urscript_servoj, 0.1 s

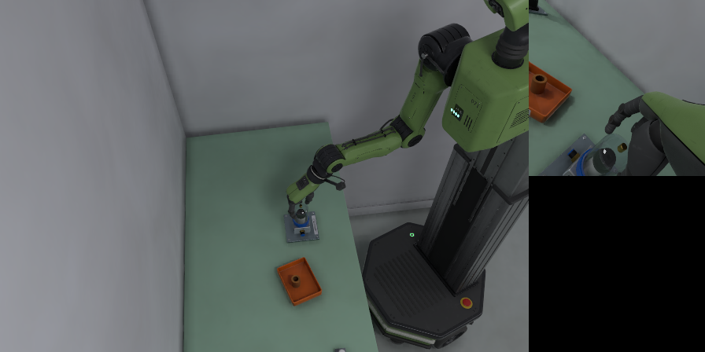R joints 0 5 104 -68 8, 487 -193 124, 0 0 -100, 99 -12 0, 28, tips -3 17 124, 33 75 125, 7 45 67, -10 42 60. Torso joints 854. Camera 883 552 1478, -21 -55 -81, -89 45 -7
servoj([-0.0005, 0.0881, 1.8192, -1.1791, 0.1475])
rq_move(181)
set_thumb([-0.003, 0.017, 0.124])
set_index([0.033, 0.075, 0.125])
set_middle([0.007, 0.045, 0.067])
set_ring([-0.010, 0.042, 0.060])
set_torso([0.854])

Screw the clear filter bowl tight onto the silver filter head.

rq_move(218)
set_thumb([-0.002, 0.029, 0.124])
set_index([0.033, 0.065, 0.124])
set_middle([0.007, 0.045, 0.069])
